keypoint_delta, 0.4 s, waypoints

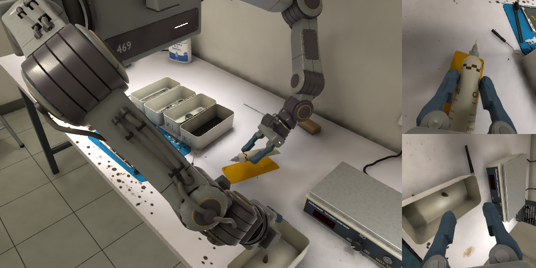R 123 515 367, 46 77 44, 57 -64 52, 39. L 139 602 674, -69 65 -32, -42 -1 91, 29. Base. Camera 658, 0 62 79, 100 0 0

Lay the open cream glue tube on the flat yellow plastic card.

R500500500500500500500500500 L500519501502500494498500502 B500500500
